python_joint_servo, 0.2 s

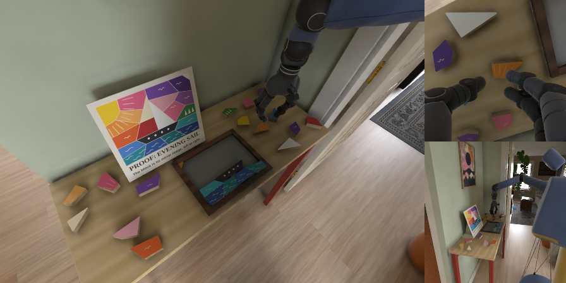R joints 108 33 -116 102 -71 11 72, 775 -174 87, 0 0 -100, 7 100 0, 30, tips 0 -27 177, 15 26 178, -15 26 178. Torso joints 679. Base. Camera 308 216 629, 57 -21 -80, -26 -96 7
arm.servo_j([1.881, 0.575, -2.032, 1.783, -1.234, 0.190, 1.256])
arm.gripper.move(0.030)
arm.move_thumb(0.000, -0.027, 0.177)
arm.move_index(0.015, 0.026, 0.178)
arm.move_middle(-0.015, 0.026, 0.178)
torso.move(0.679)
base.move(0.000, 0.000, 0.000)

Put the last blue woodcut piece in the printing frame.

arm.servo_j([1.885, 0.581, -2.054, 1.749, -1.225, 0.197, 1.370])
arm.move_index(0.015, 0.025, 0.178)
torso.move(0.681)
